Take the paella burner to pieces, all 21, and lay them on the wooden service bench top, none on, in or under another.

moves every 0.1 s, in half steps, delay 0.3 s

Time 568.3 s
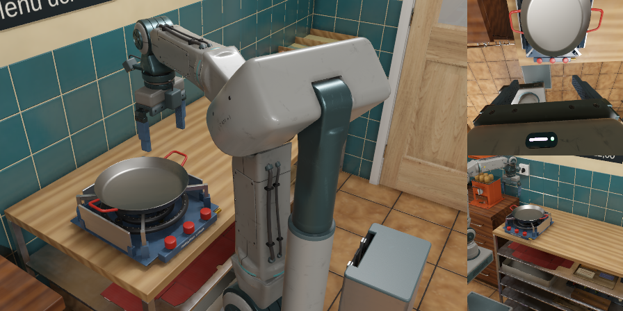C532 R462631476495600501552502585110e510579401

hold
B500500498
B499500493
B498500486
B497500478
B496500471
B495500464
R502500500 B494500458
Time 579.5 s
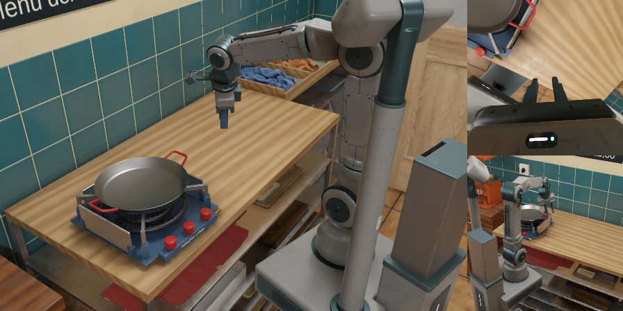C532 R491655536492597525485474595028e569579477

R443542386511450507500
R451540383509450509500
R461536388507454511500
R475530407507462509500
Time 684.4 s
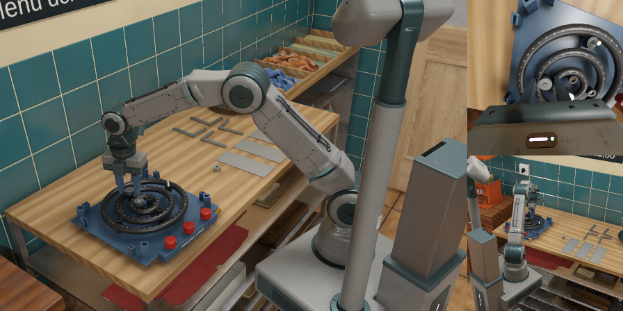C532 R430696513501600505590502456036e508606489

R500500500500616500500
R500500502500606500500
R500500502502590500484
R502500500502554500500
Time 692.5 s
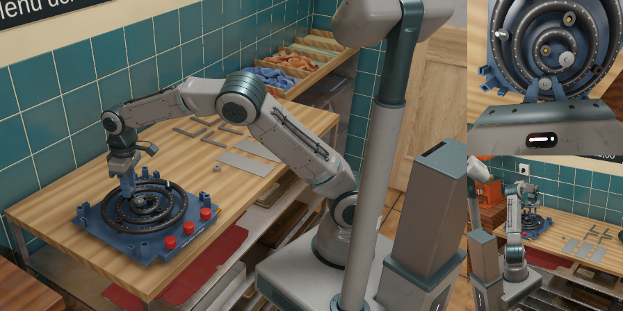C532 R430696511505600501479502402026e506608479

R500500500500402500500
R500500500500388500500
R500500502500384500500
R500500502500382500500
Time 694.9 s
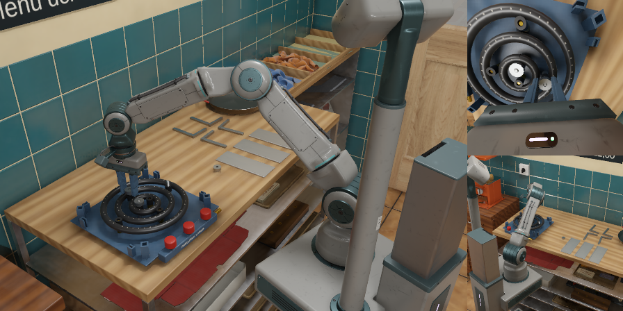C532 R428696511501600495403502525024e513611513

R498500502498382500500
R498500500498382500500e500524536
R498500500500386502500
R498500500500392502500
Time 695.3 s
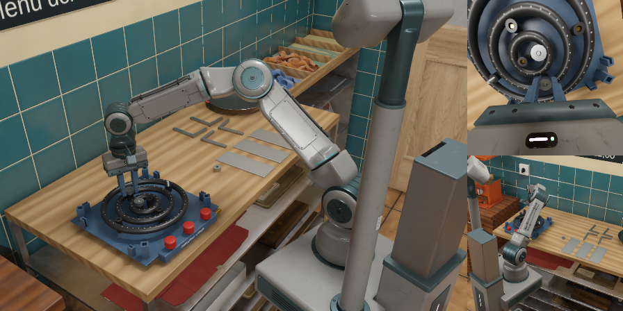C532 R429696510505600498420502440024e514614519

R498500500500418500500
R498500500500460500500
hold
hold
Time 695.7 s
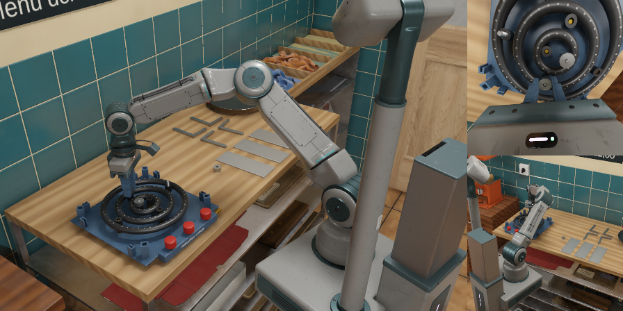C532 R431696511505600502494502400024e514619525

R500500500500500500500
hold
hold
hold
R500500500500500500514
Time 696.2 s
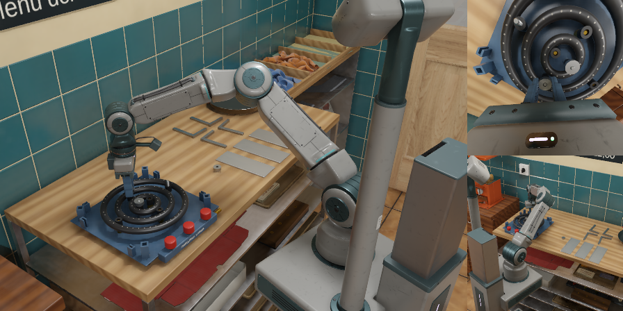C532 R431696511505600503512502401024e514620527

R500500500500500500512
R500500500500504500500
R500500500500542500500
R498500498500590500500
R498500498500612500500
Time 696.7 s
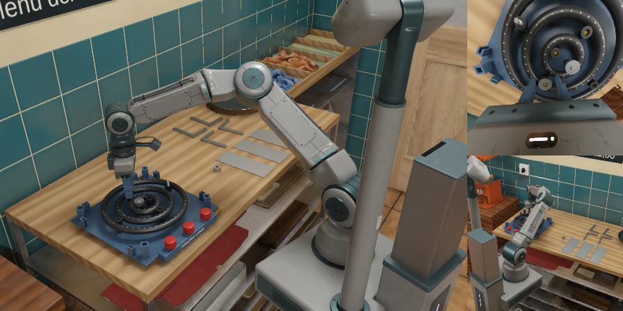C532 R431696511505600503512502401036e514620527

R500500500500616500500
R500500502500618502500
R500498500500618500500
R502498500500618500500
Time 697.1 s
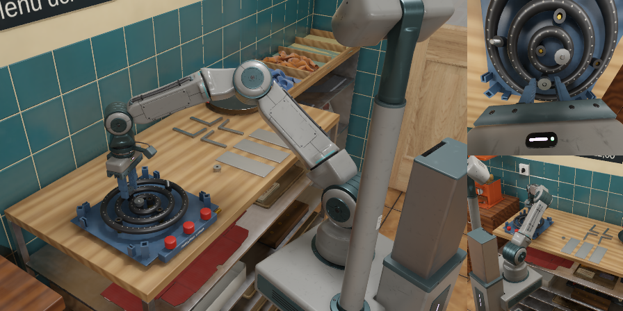C532 R430696510506600499449502414036e514616521

R500500500500618500500
R500500500500618500500
R500500500500618500500
R502498500500618500500
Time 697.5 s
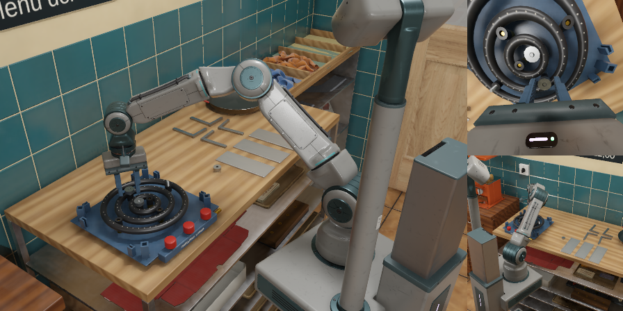C532 R428696510502600495401502487036e513611514

R502498500500618500500e496492476
R500500500500616500500
R500500500500616500500
R500500500500618500500
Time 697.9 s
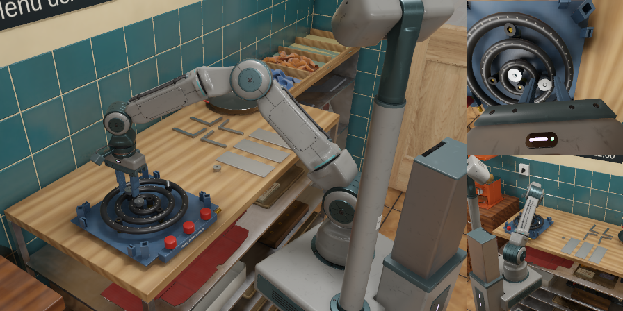C532 R428696512497600495428502569036e513609508

R500500500500618500500
R500500502500618500500
R500498500500618500500
R500500500498618500500
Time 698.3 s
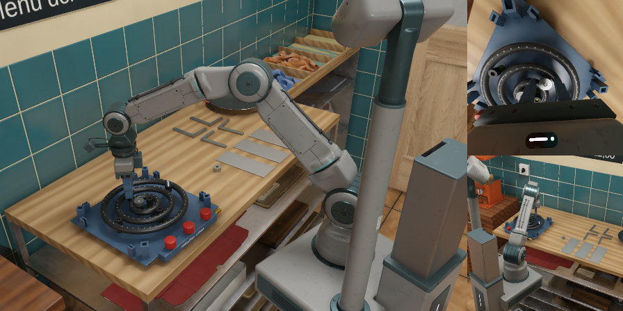C532 R428696513495600498497502600036e512607503

R500500500500618500500
R502500502500618500500
R500500500500616500500
R500500500500616500500
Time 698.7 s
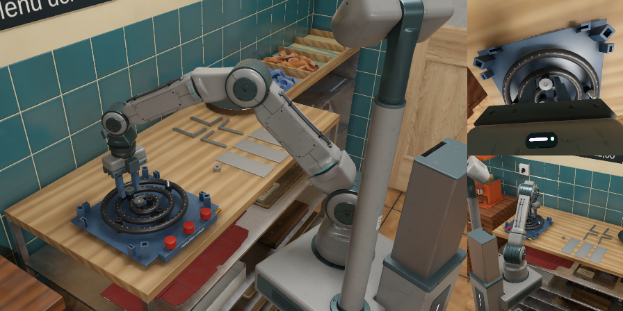C532 R429696513495600503576502565036e510607497

R500500500500618500500
R502500500500618500500
R502500500500618500500
R500500500500618500500
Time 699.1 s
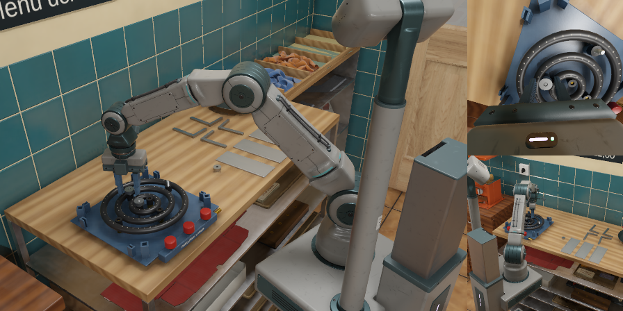C532 R430696513499600505598502482036e509606490

R500500500500616500500
R500500500500608500500
R500498500500594500484
R500498500500560500500
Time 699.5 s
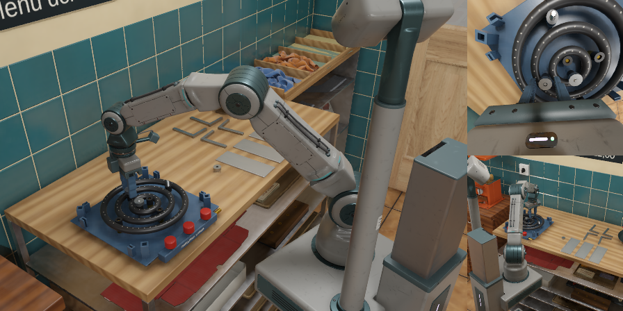C532 R431696512504600504547502412036e507607484

R500498500502524500500
hold
R500498498500496500500
R500498498500464500500
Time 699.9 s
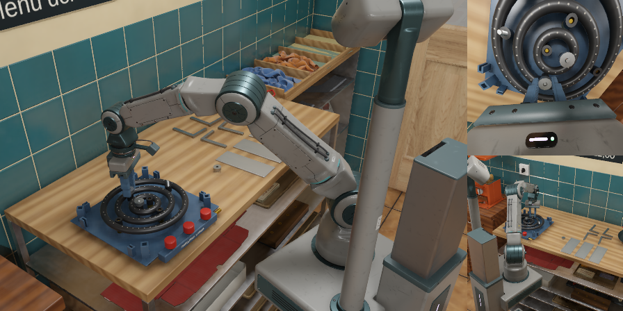C532 R430696511505600500480501402025e506608479

R500500498500422500500
R500500500500396500500
R500500500500386500500
R500500500500384500500
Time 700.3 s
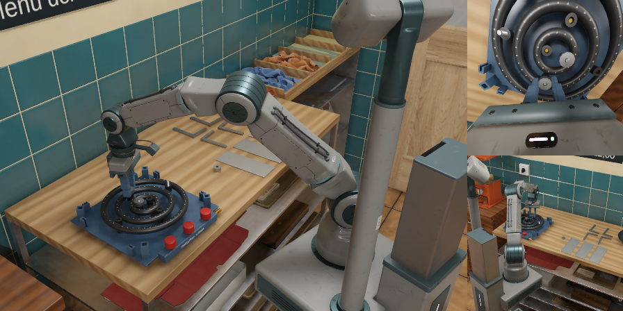C532 R430696511505600502498502400024e506607481

R500500500500382500500
R500500500500382500500
R500500500500382500500
R500500500500382500500
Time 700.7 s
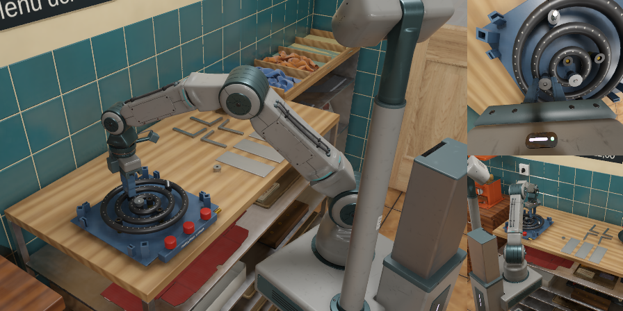C532 R431696512502600505575502434024e508606487

R500500500500382500500
R500500500500382500500e506502537
R498500500500382500500
R498500500500382500500
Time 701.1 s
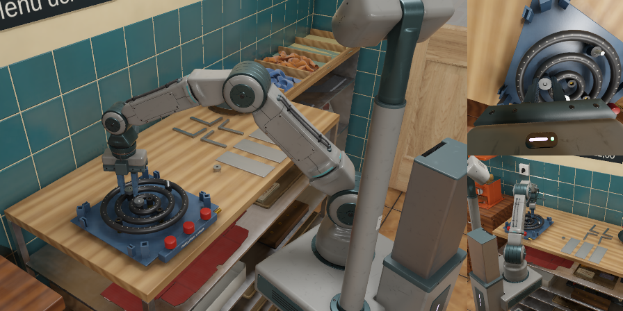C532 R430696513497600505599502517024e510606493

R498500500500382500500
R498500500500382500500
R498500500500382500500
R498500500500382500500
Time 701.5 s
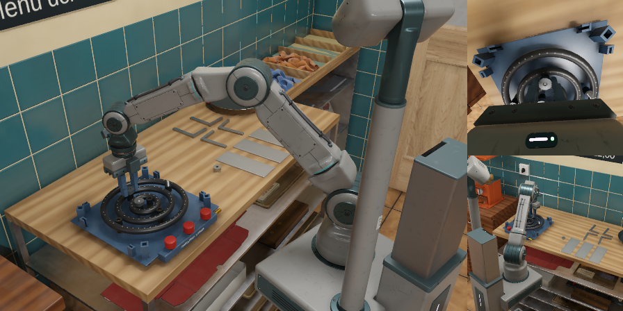C532 R429696513495600501558502582024e511606499

R498500500500382500500
R498500500500384500500
R498500500500384500500
R498500498500382500500
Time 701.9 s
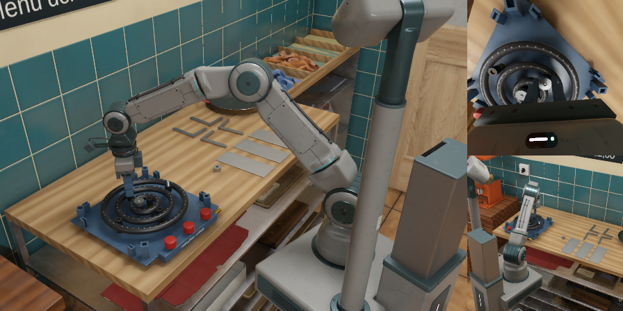C532 R428696513496600497473502596024e512608505

R498500498500382500500
R498500498500382500500
R498500498500382500500
R498500500498382500500
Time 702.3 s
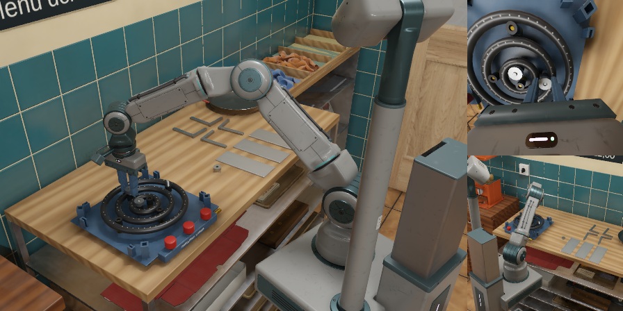C532 R428695511501600495404502529024e513611513

R500500500498382500500
R500500500500382500500e502522536
R500500500500382500500
R500500498498388500500
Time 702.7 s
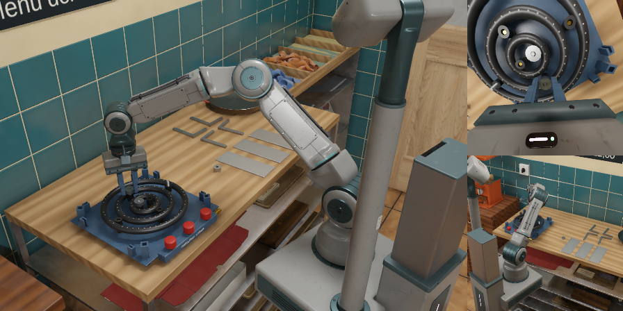C532 R429695511504600497412502453024e514613518

R500500498498396500500
R500496498500430500500
R500494500500472500500
hold
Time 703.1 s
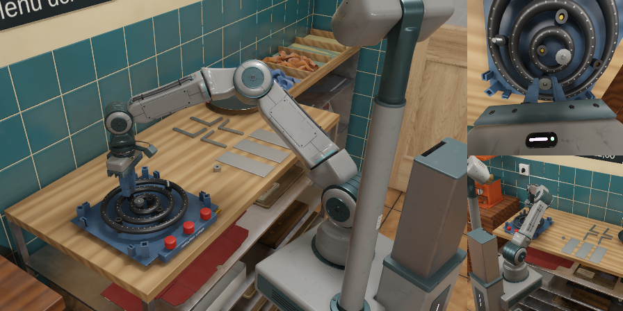C532 R430695511505600502489502401024e514619526

R502498500
hold
hold
R500474500
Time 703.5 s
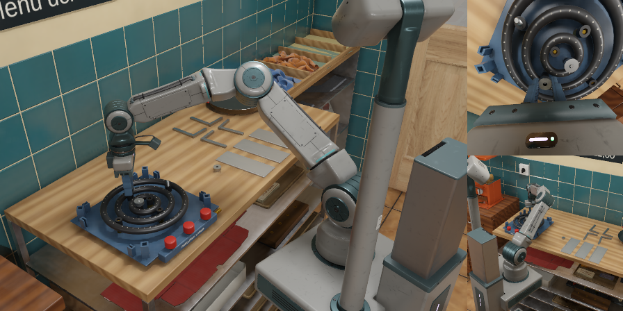C532 R430694511505600503511502401024e514619526

R504448502500502500500
R519444510500508500500
R540454524500516500500
R562466544500538500500
R581476556498562500500
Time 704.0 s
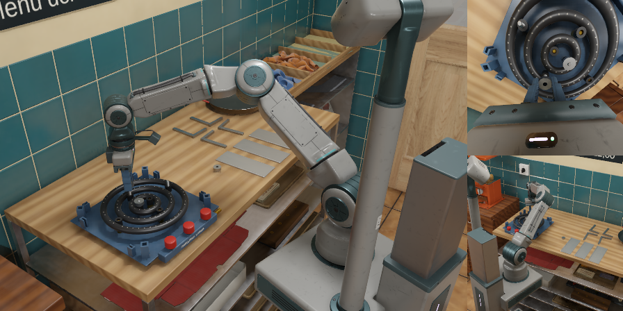C532 R431689511505600503511502401024e516617525

R595488561498582500500
R598498562500594500500
R597506558500598498500
R593514555500598498500
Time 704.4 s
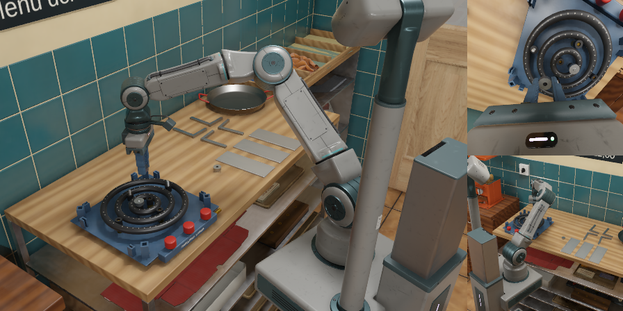C532 R446681521505600500474502403024e534604526

R593520555500598500500
R595524555500600500500
R593528557500600498500
R589536557500598498500
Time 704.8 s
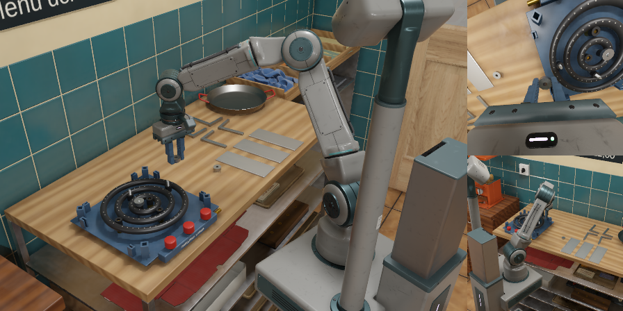C532 R465683533504600497416502446024e549593520

R585546556500596500500
R579554552500590500500
R566566545500570500500
R551572533500546500500
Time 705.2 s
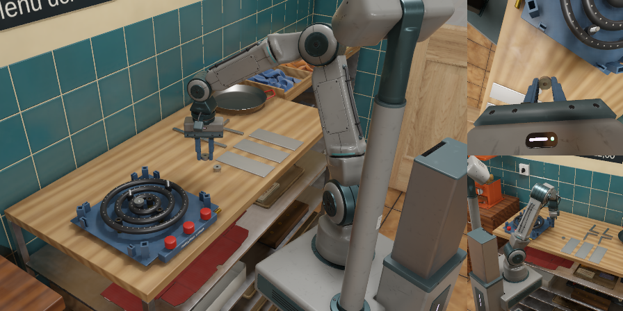C532 R482689544501600495400502510024e556589515

R530566519500524500500
R511554507
R502530500
R500508498500500498515
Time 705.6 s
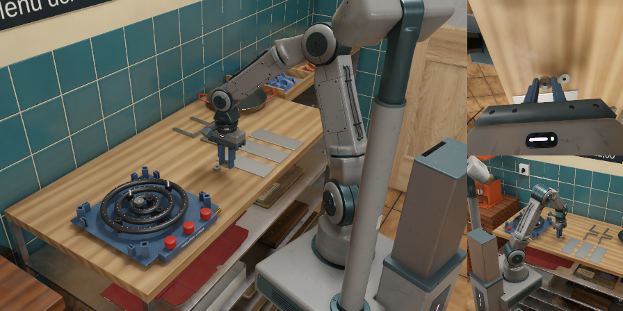C532 R498705555498600495421502561024e557591519

R502500498500500500513
R500500500
R500500500500500500500
hold
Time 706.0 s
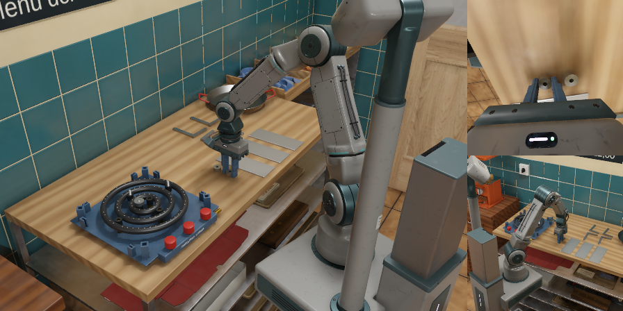C532 R498711555498600495422502562039e556592521

hold
hold
R498468498500502500500
R494438495500508500500
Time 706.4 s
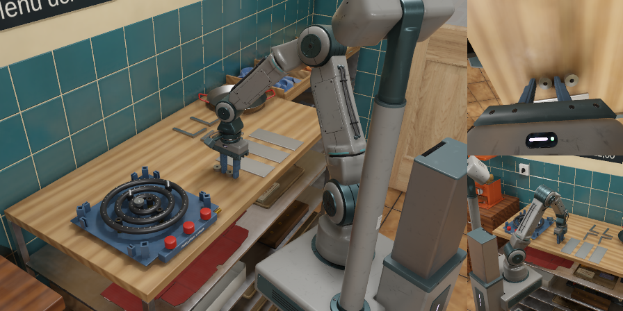C532 R498711555498600495422502562037e556592521

R482424482500534500500
R465426470500562500500
R456442462500586500500
R454460459500602500500
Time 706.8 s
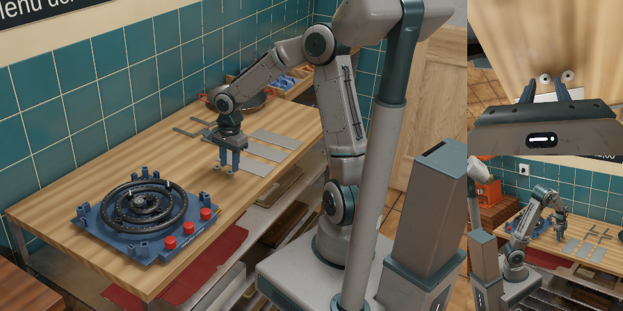C532 R496700554497600495430502571037e557589515

R452474459500608500500
R452480457498610500500
R454484453498610500500
R454488453500610500500
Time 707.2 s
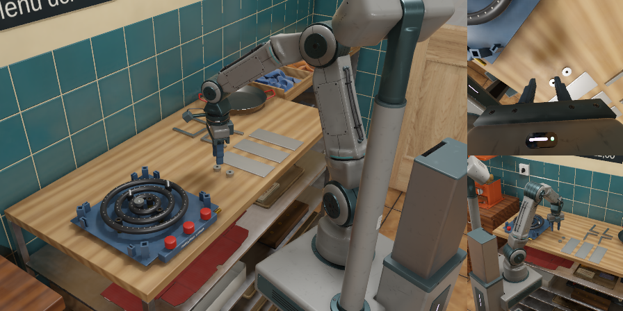C532 R488690547495600498484501599037e554586507

R452492453500610500500e477504488
R452494455500610500500
R454496457500610500500
R452496457500610502500
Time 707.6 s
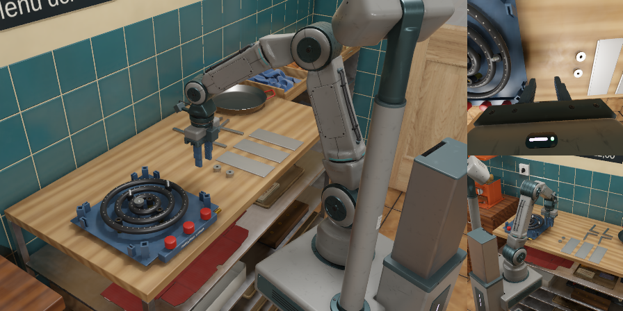C532 R478687538495600502562501578037e549586502

R450496457500610502500
R450498457500610500500
R450500455500610500500
R450500455500610502500
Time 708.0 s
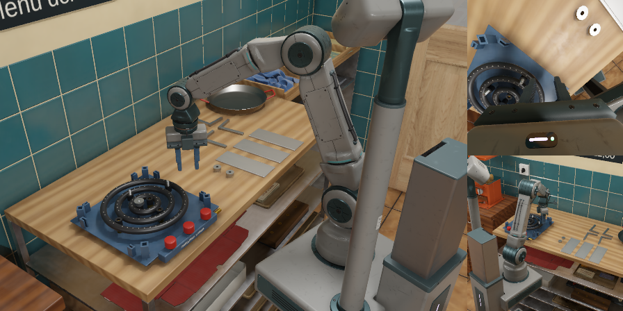C532 R469686528498600505600502506037e543587499

R452502455500610502500
R450504453500610500500
R443508446500610500500
R437512444500602500500
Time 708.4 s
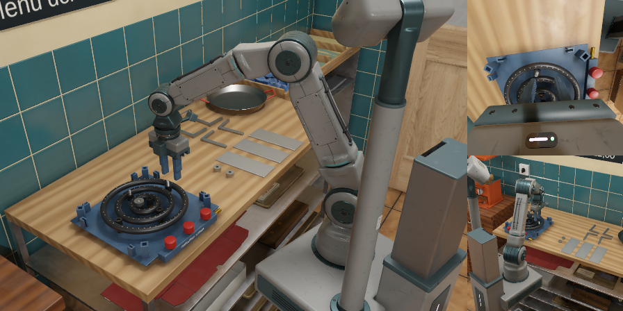C532 R457686516503600505564502423037e533590493

R441512448500574500500
R448510453500544500500e454524451
R461504464500524502500e464520438
R480500480e482510460
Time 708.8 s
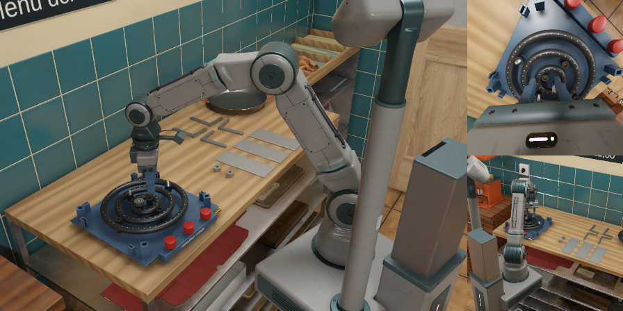C532 R446688505506600502503502400037e524594488

hold
R502500504
R500500500500500500500
R500508498500500500505
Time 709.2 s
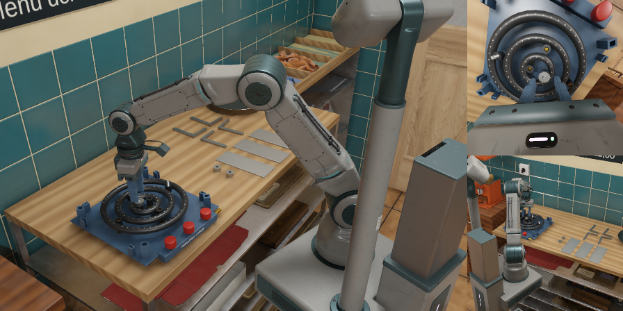C532 R439689498505600501488502401037e517598478

R502524500e491508489
R500536500e484512480
R498536498e482512478
R500524500500500500505e488510483
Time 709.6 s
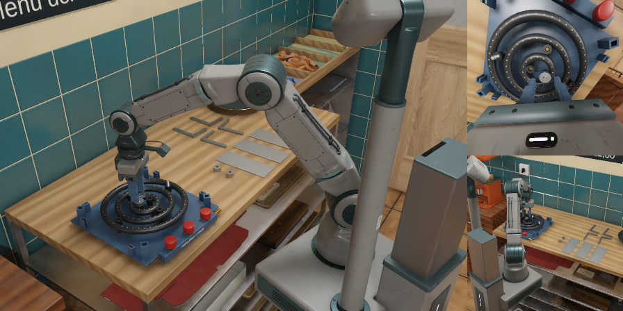C532 R439690499505600501487502401037e517598478

R500512500500500500505
R500502500500500500497
hold
R500498500500500500482
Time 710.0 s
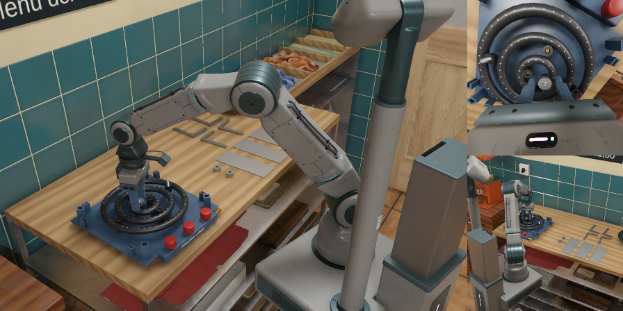C532 R439697498505600501487502401042e513601474

R500500500
hold
hold
hold
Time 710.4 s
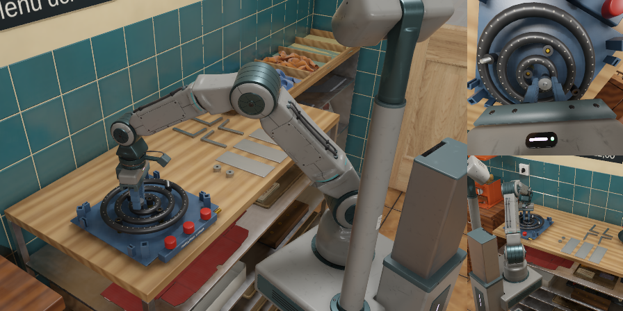C532 R439697499505600501487502401025e513601474

hold
R500500500500456500500
R502500500500412500500
R502500500500392500500
R502500500500386500500
R500500500500382500500
R500500500500382500500
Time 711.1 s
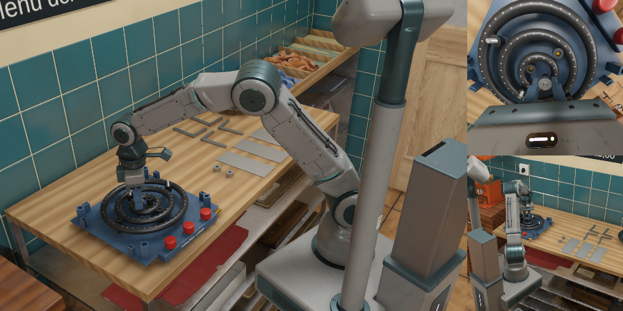C532 R439697499504600504540502408024e514600478

R500500500498382500500
R500498500498382500500
R500498500500382500500
R500498502500382500500
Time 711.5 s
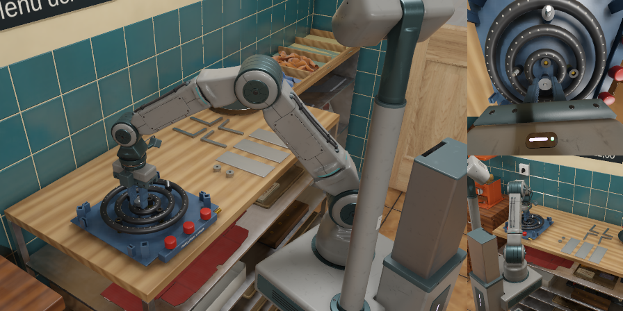C532 R439697500500600506593502463024e515600482

R500498500500382500500
R500498500500382500500
R498498500500382500500
R498498500500382500500
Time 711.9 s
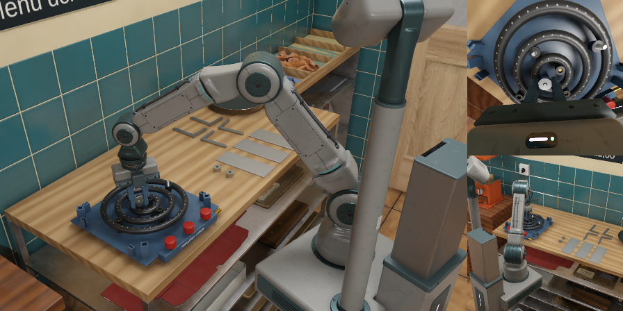C532 R438697501496600503581502559024e517599490

R498498500500382500500
R498498500500384500500
R498498500500384500500
R498498500500382500500
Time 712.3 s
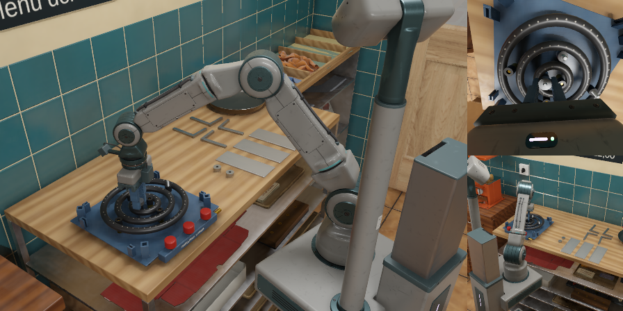C532 R437697501495600499505501600024e518600497

R498498500500382500500
R500498500498382500500
R500498498498382500500e502514540
R500498498500382500500
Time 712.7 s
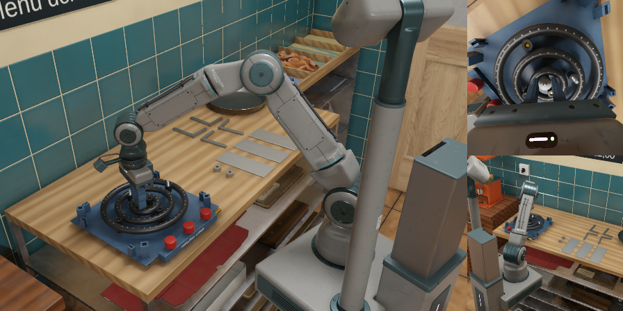C532 R436697500497600496434501575024e518601502

R500498500500382500500
R500498500500382500500
R500496500500382500500
R500496500500382500500
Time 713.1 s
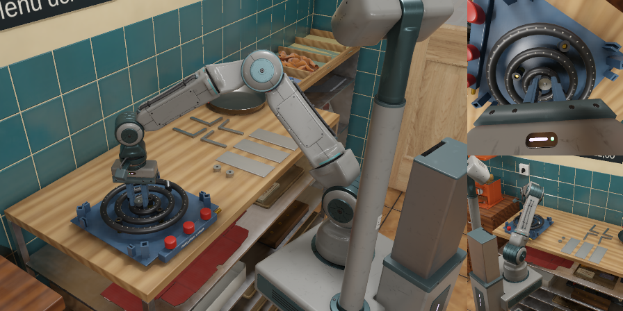C532 R437697498502600495400502495024e519604510

R500496498500382500500
R500496498500384500500
R500496500498388500500
R502496500498400500500e499528536
